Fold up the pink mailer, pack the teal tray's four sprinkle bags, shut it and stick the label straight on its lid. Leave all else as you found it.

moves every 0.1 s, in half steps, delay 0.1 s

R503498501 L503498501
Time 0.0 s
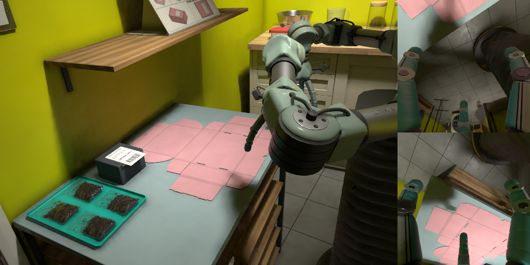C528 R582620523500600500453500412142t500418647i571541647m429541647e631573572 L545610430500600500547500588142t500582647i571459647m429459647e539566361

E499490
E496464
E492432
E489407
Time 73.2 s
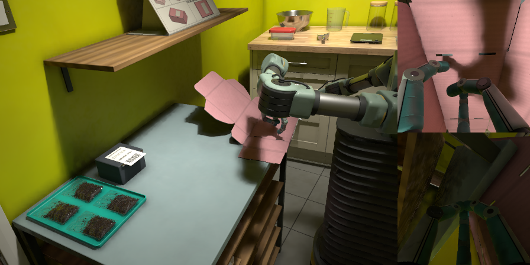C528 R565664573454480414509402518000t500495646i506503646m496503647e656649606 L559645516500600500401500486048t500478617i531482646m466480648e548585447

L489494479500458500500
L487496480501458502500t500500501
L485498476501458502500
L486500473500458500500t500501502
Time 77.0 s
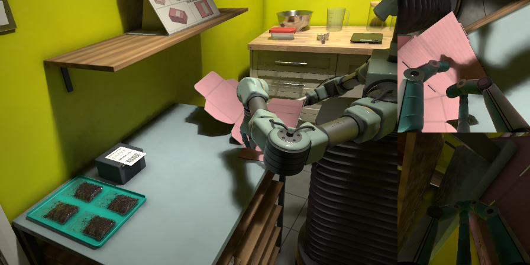C528 R565664573454480414509402518000t500495646i506503646m496503647e659651621 L539647484508598519460520410048t500479617i531482646m466480648e543599404

R511496492 L512498493t500500502 B504499500
Lt500500501
Lt500500498
Lt500500497
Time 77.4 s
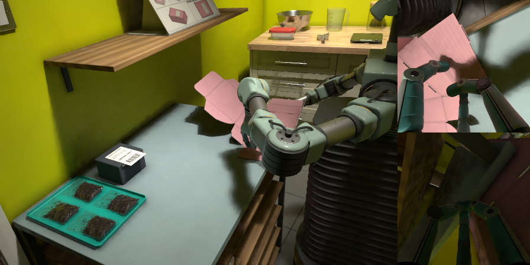C528 R566664573454480414509402518000t500495646i506503646m496503647e659651622 L539647484508598519460520411048t500479619i531482646m466480648e543599404

R502498499
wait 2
Lt500500501
hold
Lt500500502
Lt500500502
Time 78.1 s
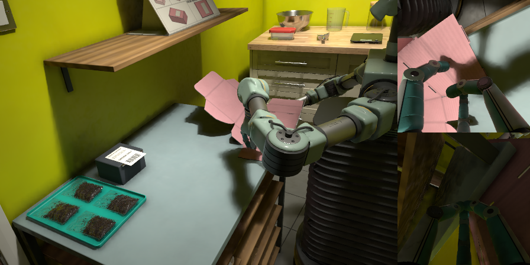C528 R566664572454480414509402518000t500495646i506503646m496503647e659651622 L539647484508598519460521411048t500478617i531482646m466480648e543599404

Lt500500502
hold
Lt500500498
R495494503501500506500 L502502499t500500497
R485488506505500513500 L504506500
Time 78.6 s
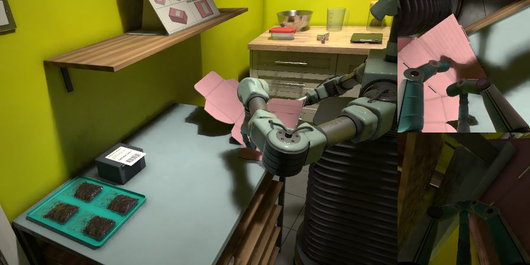C528 R566664572454480414509402518000t500495646i506503646m496503647e659651622 L539647484508598519460521411048t500478618i531482646m466480648e543599404

R472480510509500525500 L504512498
R464474512511500533500 L502514499
R460472514512498536500 L502516499t500500501
R461472512513498538500 L500518500
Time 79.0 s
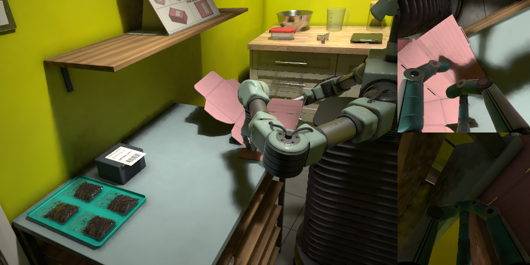C528 R561661574457477412524404513000t500495646i506503646m496503647e651651620 L539649483508598519460521410048t500478616i531482646m466480648e543600404

R463472508512496539500 L500516500t500500502
R467470506510496540500 L501516497t500500502
R466468504509492538500 L501516497t500501502
R466468500509488538500 Lt500500501
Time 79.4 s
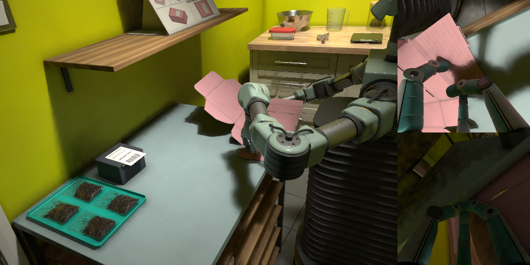C528 R554656576466474410547412507000t500495646i506503646m496503647e639650616 L539650484507598520460521411048t500479619i531481646m467480647e544601403

R466468495506486537500 Lt500500498
R468466490506486537500
R474470489505488531500 Lt500500498
R484472491504492525500
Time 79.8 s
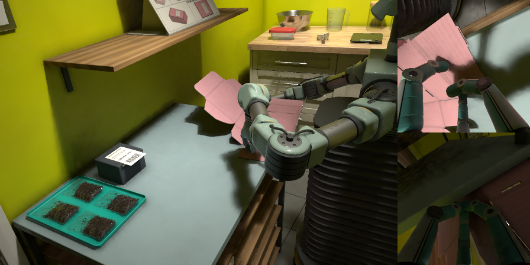C528 R549651575480472406566425508000t500495646i506503646m496503647e623645610 L539650483508598520460522411048t500479617i531480645m468479647e544601403

R492482493503494514500
hold
hold
hold
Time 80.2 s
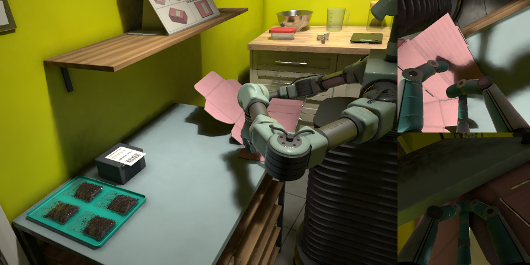C528 R547648574485472405572431509000t500495646i506503646m496503647e619643608 L539650483508598521460522411049t500479616i531480645m468479647e544601403

hold
R503488496501500506500
R503478492504500512500
R500472491507500517500
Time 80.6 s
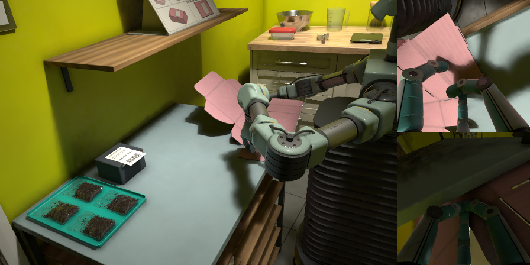C528 R547648574486472405572431509000t500495646i506503646m496503647e619643608 L539650483508598521460522411048t500479617i531480645m468479647e544601403

R496474493509500520500
R494474494509500522500
R496474493509500520500
R497472490505500513500
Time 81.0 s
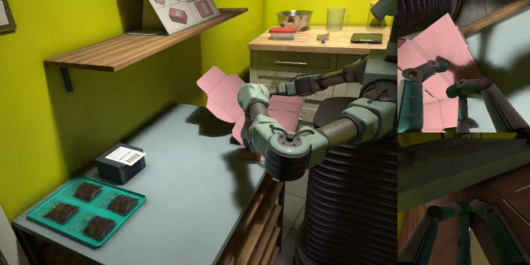C528 R546644573489475404580440506000t500495646i506502646m496503647e617640608 L539650483508598521460522411049t500479616i531480645m468479647e544601403

R498474488502500508500
R497472486504500512500
R497470486509500520500
R500468487512498527500
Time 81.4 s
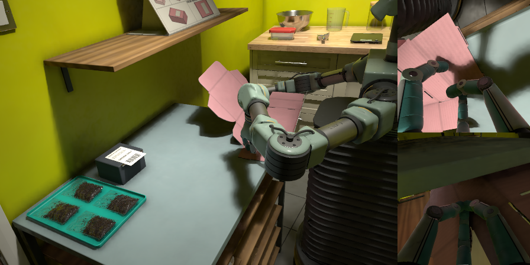C528 R546639571491477403584446505000t500495646i506502646m496503647e617638609 L539650483508598521460522411048t500479617i531480645m468479647e544601403

R501466486513498529500
R503466485514500531500
R505464484515500533500
R507464483515500533500
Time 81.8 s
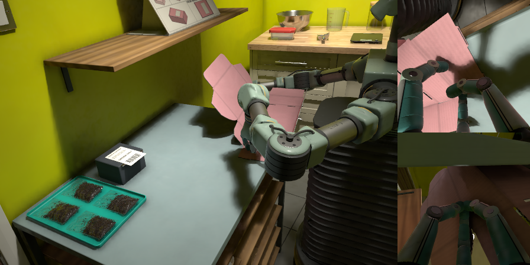C528 R546634569495483402592462502000t500495646i506502646m496503647e616635610 L539650483508598521460522411049t500479617i531480645m468479647e544601403

R509464482515500533500
R512466480514500535500
R516466478514498535500
R520468474516498535500
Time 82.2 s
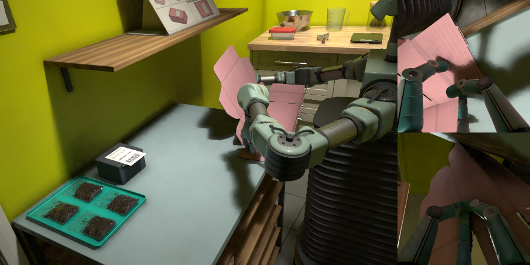C528 R547628566498492400598482499000t500495646i506502646m496503647e618631613 L539650483508598521460522411049t500479616i531480645m468479647e544601403

R522468473517500536500
R524470474517500536500
R526474473515500537500
R529474469515500537500
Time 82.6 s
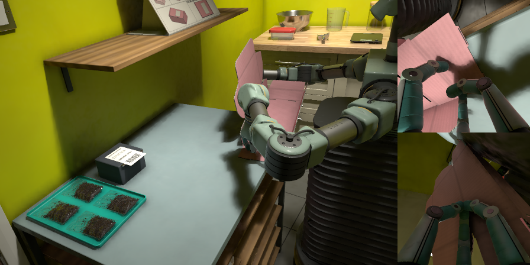C528 R550623562499502400600505499000t500495646i506502646m496503647e621629617 L539650483508598521460522411048t500479617i532481645m468479647e544601403

R532478467518500538500
R533480469518498538500
R533484473518498538500
R532492479517500536500
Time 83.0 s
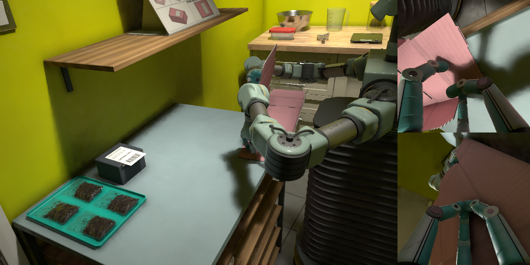C528 R556620556498512401596528502000t500495646i506502646m496503647e625628620 L539650483508598521460522411049t500479616i531480645m468479647e544601403

R535498484516500535500
R535504484515500533500
R534506487515498533500
R532508488515500533500
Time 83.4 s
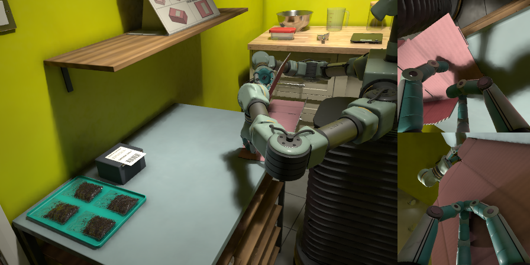C528 R562620552494523403586550507000t500495646i506502646m496503647e631628624 L539651483508598521460522411049t500479617i531480645m468479647e544601403

R528506490514500531500
R520504491509500520500
hold
R504500498
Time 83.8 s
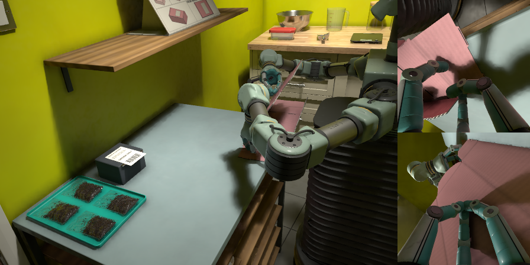C528 R566621551490529405577563511000t500495646i506502646m496503647e635629625 L539650483508598521460522411049t500479617i531480645m468479647e544601403

hold
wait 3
R501500502501500502500
hold
hold
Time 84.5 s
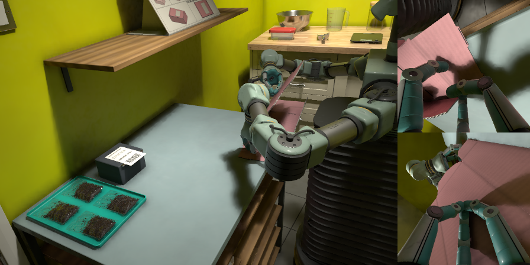C528 R567622551490529405576564511000t500495646i506502646m496503647e635629626 L539651483508598520460522411049t500479617i531480645m468479647e544601403

hold
hold
R512506493498496492500
R526514489499494485500
R529516487503494492500
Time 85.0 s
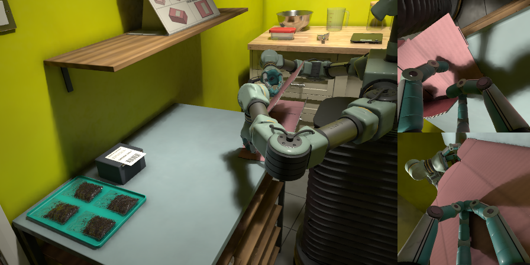C528 R568622551492529405578562512000t500495646i506502646m496503647e636629626 L539651483508598520460522411049t500479616i531480645m468479647e544601403

R526514489509494504500
R524512490513494516500
R521512489514496518500
R521512489513496520500
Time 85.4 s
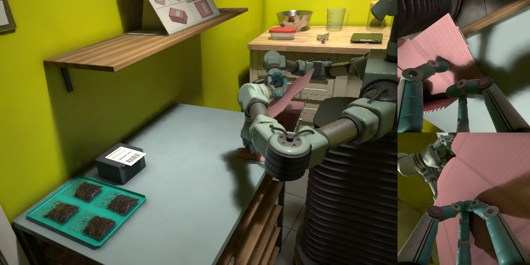C528 R572626549494534406575563518000t500495646i506502646m496503647e637629626 L539651483508598520460522411049t500479617i531480645m468478647e544601403

R520514487513496520500
R520514487515496519500
R519514488514496518500
R519516490514496518500
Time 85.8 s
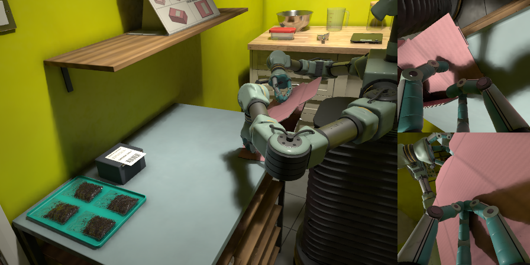C528 R576628547492541409567570525000t500495646i506502646m496503647e640629628 L539650483508598520460522411049t500479617i531481645m468479647e544601403

R519518492512496519500
R513514495
hold
hold
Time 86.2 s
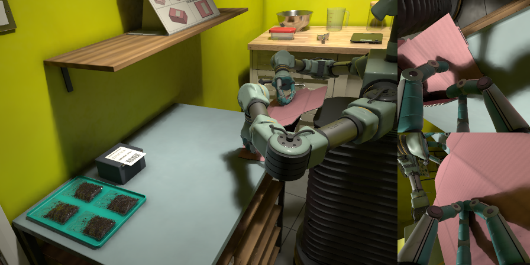C528 R578631546489545412559575531000t500494646i506502646m496503647e642629629 L539651483508598521460522411049t500479616i531480645m468478647e544601403

R504502498502500499500
hold
hold
hold
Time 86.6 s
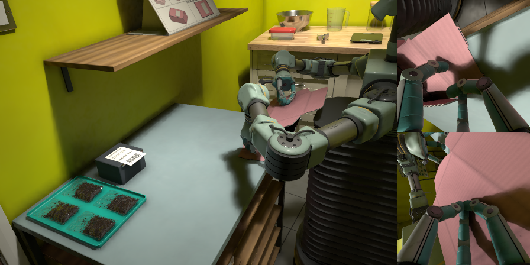C528 R578631546489546412559574532000t500494646i506502646m496503647e642628629 L539651483508598521460522411049t500479617i531480645m468478647e544601403

hold
hold
hold
hold
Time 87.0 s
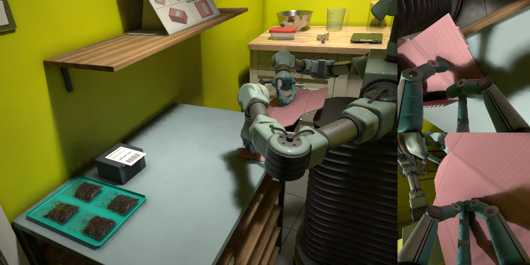C528 R578631546489546412559574532000t500494646i506502646m496503647e642628629 L539651483508598521460522411049t500479616i531480645m468478647e544601403

R495492503493502490500
R488484507489504483500
R484480508484504479500
R483480507485504481500
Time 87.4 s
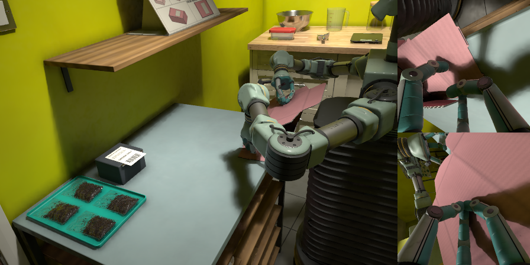C528 R577629547491542410565571527000t500494646i506502646m496503647e641629628 L539651483508598520460522411049t500479616i531480645m468478647e544601403

R488486504491502487500
hold
hold
hold
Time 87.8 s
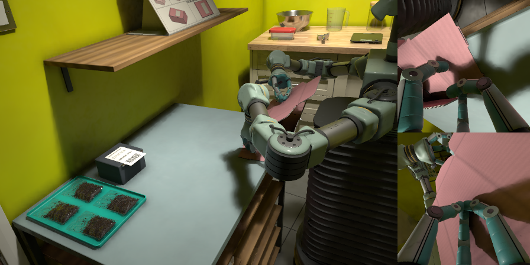C528 R575628547493539408569568523000t500495646i506502646m496503647e640629627 L539651483508598520460522411049t500479617i531481645m468478647e544601403

hold
hold
hold
hold
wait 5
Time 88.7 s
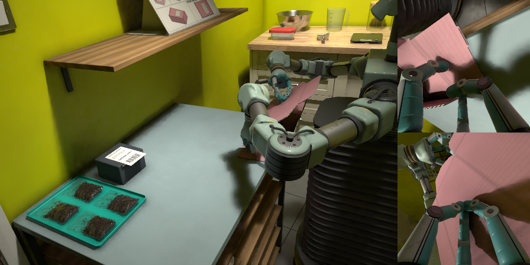C528 R575628547493539408569568523000t500495646i506502646m496503647e640629627 L539651483508598520460522411049t500479616i531481645m468478647e544601403

hold
hold
hold
hold
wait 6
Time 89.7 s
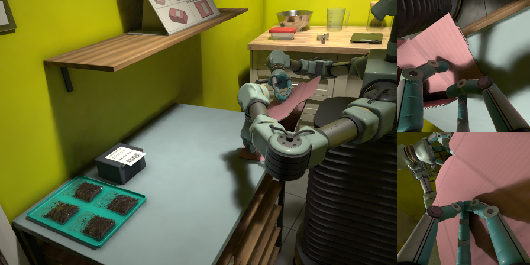C528 R575628547493539408569568523000t500495646i506502646m496503647e640629627 L539651483508598520460522411049t500479617i531481645m468478647e544601403

hold
hold
hold
hold
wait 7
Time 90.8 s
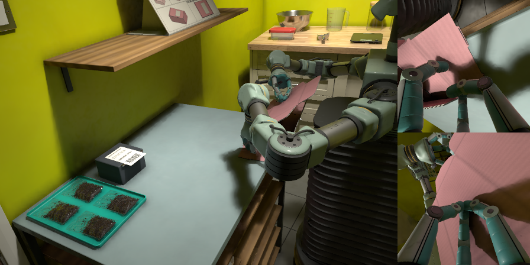C528 R575628547493539408569568523000t500495646i506502646m496503647e640629627 L539651483508598520460522411049t500479617i531481645m468478647e544601403

hold
hold
hold
hold
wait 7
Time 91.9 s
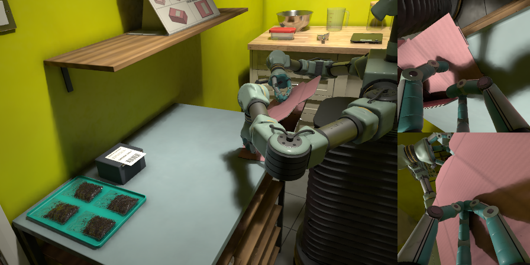C528 R575628547493539408569568523000t500495646i506502646m496503647e640629627 L539651483508598520460522411049t500479617i531481645m468478647e544601403

hold
hold
hold
hold
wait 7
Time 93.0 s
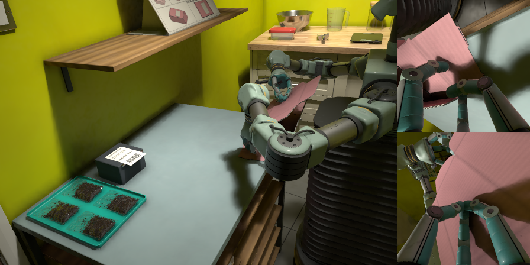C528 R575628547493539408569568523000t500495646i506502646m496503647e640629627 L539651483508598520460522411049t500479617i531481645m468478647e544601403

hold
hold
hold
hold
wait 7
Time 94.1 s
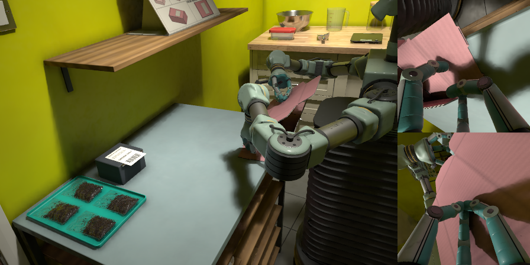C528 R575628547493539408569568523000t500495646i506502646m496503647e640629627 L539651483508598520460522411049t500479617i531481645m468478647e544601403

hold
hold
hold
hold
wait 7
